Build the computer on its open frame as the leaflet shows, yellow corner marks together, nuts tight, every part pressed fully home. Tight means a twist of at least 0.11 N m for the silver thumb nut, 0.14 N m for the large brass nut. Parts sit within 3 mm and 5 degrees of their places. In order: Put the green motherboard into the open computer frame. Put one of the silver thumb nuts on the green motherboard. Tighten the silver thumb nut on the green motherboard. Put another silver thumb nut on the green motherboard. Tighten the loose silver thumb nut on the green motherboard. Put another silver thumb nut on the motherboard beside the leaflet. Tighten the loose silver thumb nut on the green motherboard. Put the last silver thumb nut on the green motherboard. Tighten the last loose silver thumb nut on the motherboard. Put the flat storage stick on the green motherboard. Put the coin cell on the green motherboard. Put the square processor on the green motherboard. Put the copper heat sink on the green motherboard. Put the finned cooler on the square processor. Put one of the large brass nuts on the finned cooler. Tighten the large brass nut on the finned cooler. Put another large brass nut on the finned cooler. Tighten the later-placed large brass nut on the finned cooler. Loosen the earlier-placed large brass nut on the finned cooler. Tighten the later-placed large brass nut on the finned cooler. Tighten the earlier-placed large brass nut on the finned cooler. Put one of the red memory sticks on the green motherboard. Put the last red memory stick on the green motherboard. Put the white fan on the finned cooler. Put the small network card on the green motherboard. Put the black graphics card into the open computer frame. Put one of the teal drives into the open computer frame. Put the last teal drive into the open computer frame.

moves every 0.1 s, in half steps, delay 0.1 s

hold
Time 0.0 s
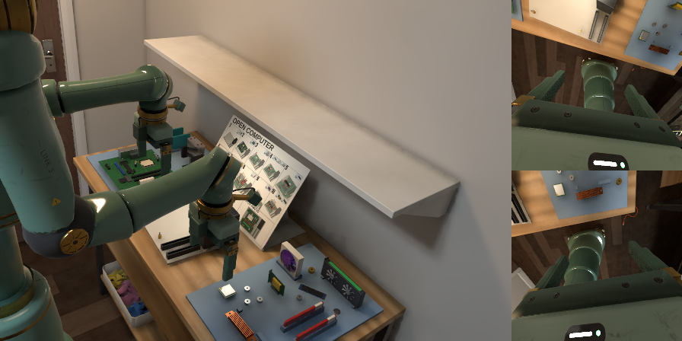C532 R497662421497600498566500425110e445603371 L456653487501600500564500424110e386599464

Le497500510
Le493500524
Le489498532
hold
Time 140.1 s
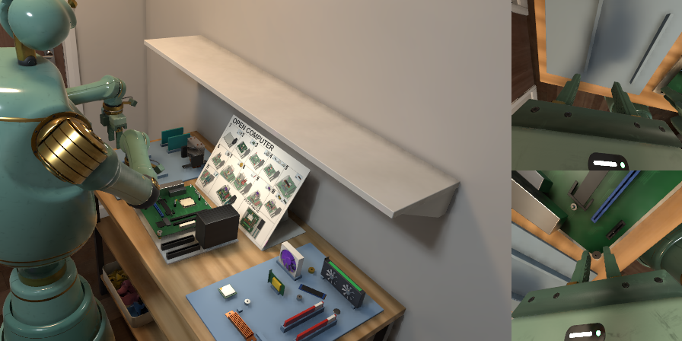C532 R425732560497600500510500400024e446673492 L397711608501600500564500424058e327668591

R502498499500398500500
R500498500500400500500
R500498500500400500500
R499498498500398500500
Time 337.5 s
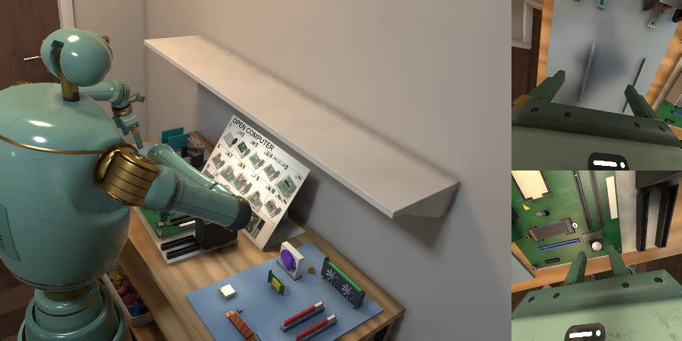C532 R451723529497600498558500418041e508681487 L411713620521596516564499423110e326666602

R523464497500482500500e516480496
R527454498500476500506
R529450497500474500500
R533452496500474500500
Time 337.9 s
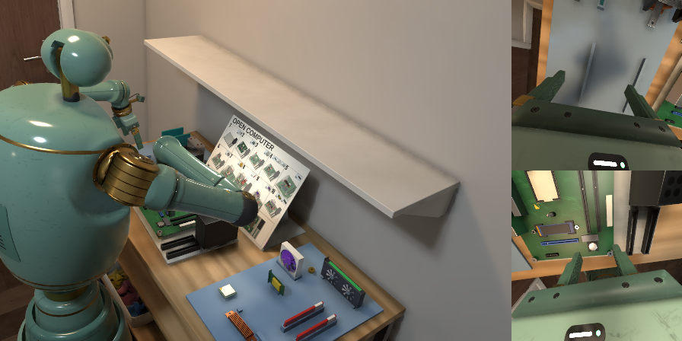C532 R456715529497600498569501428056e511676486 L411713620521597516564499423110e326666602

R541468490499474498500
R548484485499474498500e518496458
R553490481498474501500
R555492480500474500500
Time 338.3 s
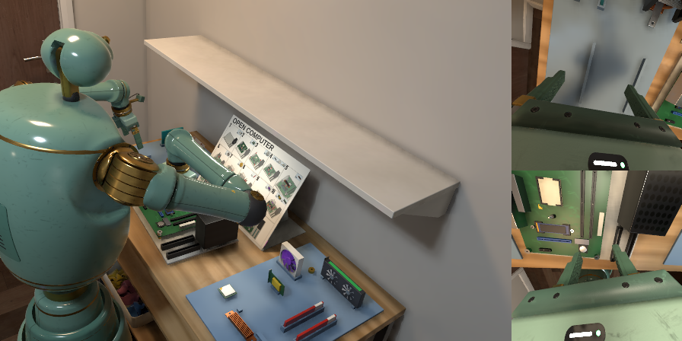C532 R466709527498600497582501443056e516671481 L411713620521596516564499423110e326666602

R555492480500474500500
R552492479499474498500
R553490481499474498500e508500454
R554490479500474500500
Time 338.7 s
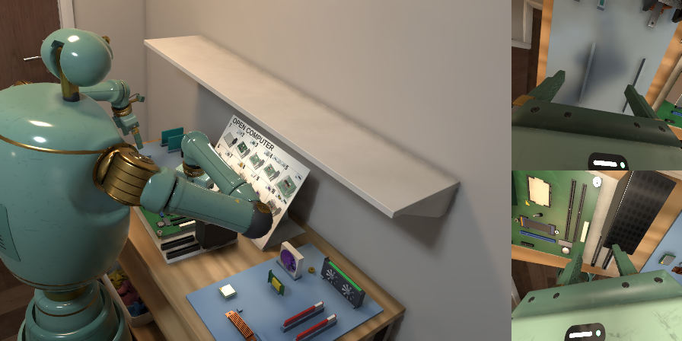C532 R478707523498600497592501461056e520670469 L411713620521596516564499423110e326666602

R551496465500472500500
R549500450499470498500
R547502445499468498500e497504422
R547504445500468500500
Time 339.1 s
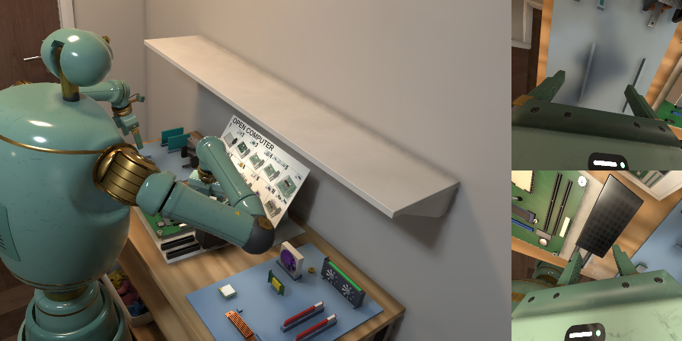C532 R490706514499600497598501482056e521670455 L411713620521596516564499423110e326666602

R546504443499468498500
R545502441499468498500
R546504443500466500500e482490423
R545508445500466500500
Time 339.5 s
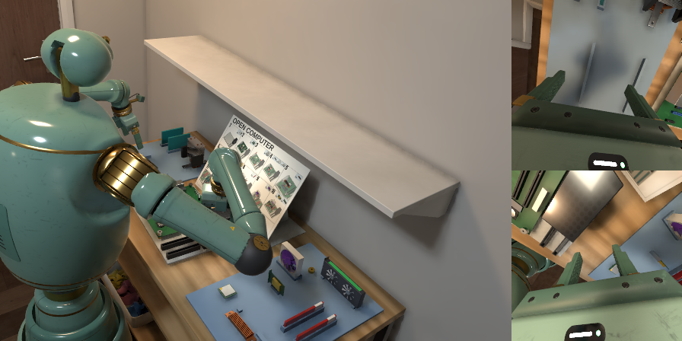C532 R500707502500600497600500507056e518669437 L411713620521596516564499423110e326666602

R532520444497468499500
R518530443499470498500e472486434
R513536441500470500500
R515536440500470500500
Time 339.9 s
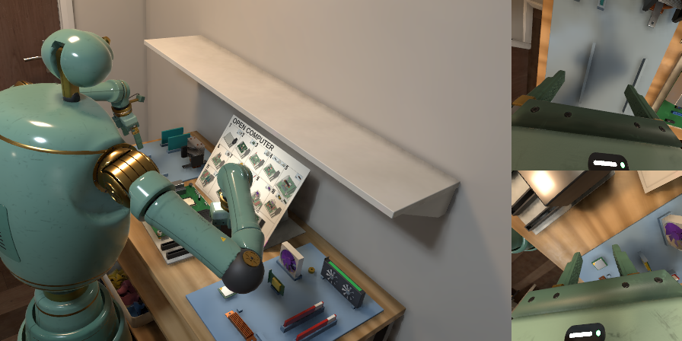C532 R507712490500600497595501531056e513667421 L411713620521596516564499423110e326666602

R513530447499472498500
R508524456499476498500
R506524461500478500500e482466466
R508528454500476500500
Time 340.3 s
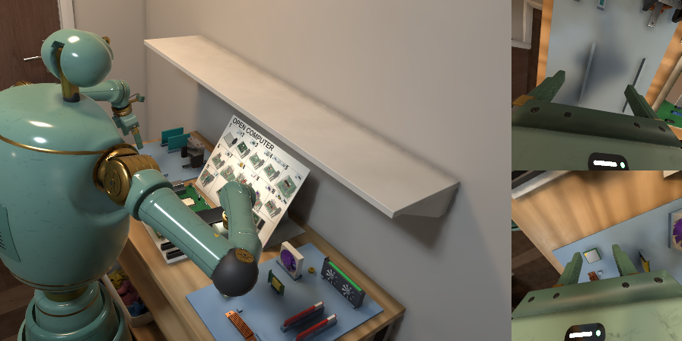C532 R510718480502600497587500549056e509656409 L411713620521596516564499423110e326666602

R510534444500474500500
R501534448497482499500
R490532463
R489520483
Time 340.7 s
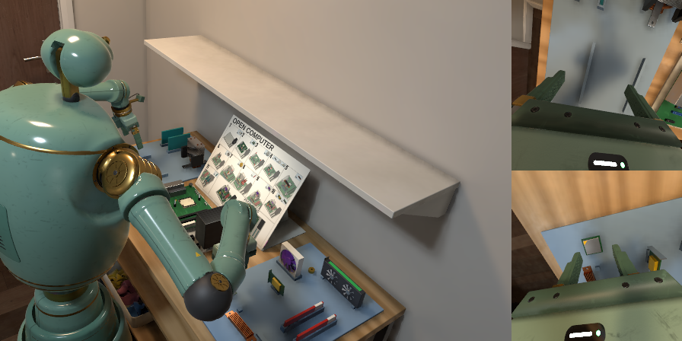C532 R510725470502600497578500562056e497663399 L411713620521596516564499423110e326666602

hold
hold
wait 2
R500502500500500500503
R500504500500500500494
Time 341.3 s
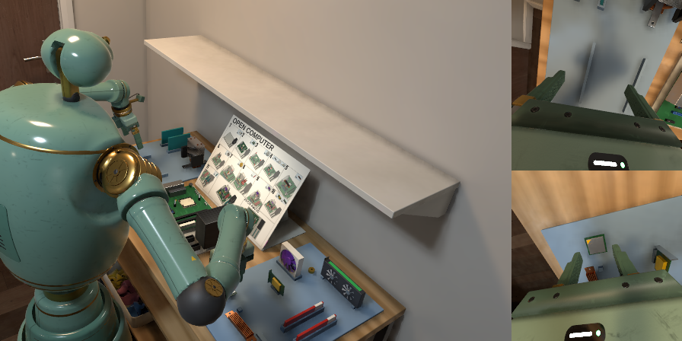C532 R509727469502600497579500562056e494666398 L411713620521596516564499423110e326666602

R498506501
R498510501501500502490
R498512501
R498512501500502500500
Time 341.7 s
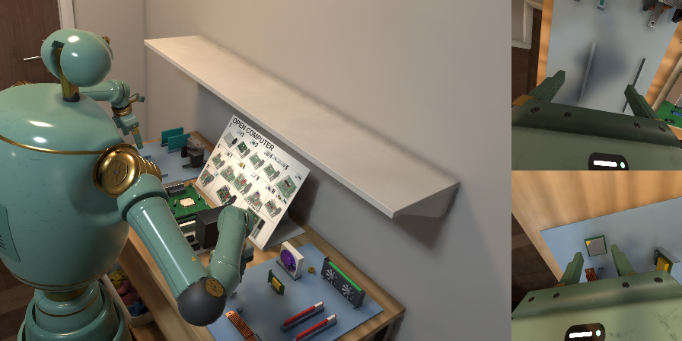C532 R509729469502600497578501562045e494666398 L411713620521596516564499423110e326666602

R498512501e492514501
R498514501
hold
R500502500
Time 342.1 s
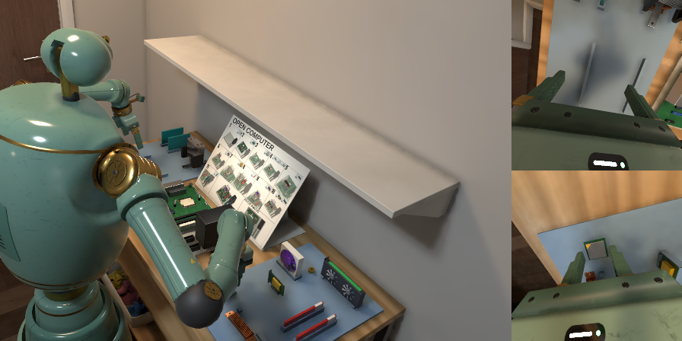C532 R509732469502600497579501561046e493669399 L411713620521596516564499423110e326666602

R500500500
R500500500
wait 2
R499502498
hold
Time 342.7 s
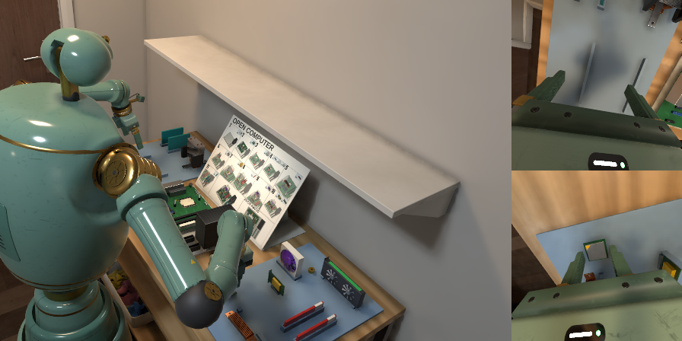C532 R509732469502600497579501561046e493669399 L411713620521596516564499423110e326666602

R499504498
R501506497
hold
hold
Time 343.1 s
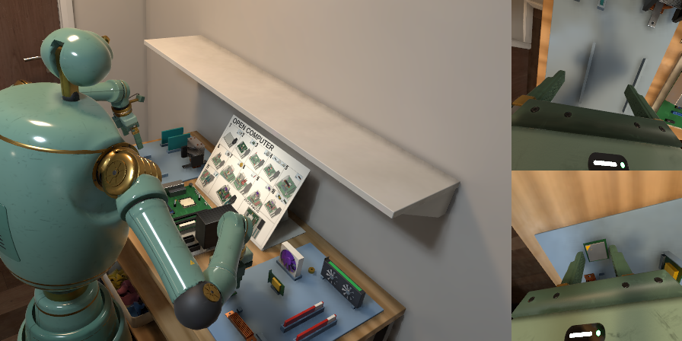C532 R509733469502600497579501561046e492669399 L411713620521596516564499423110e326666602

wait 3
R500498500500500500494
hold
R500500500502500499494
hold
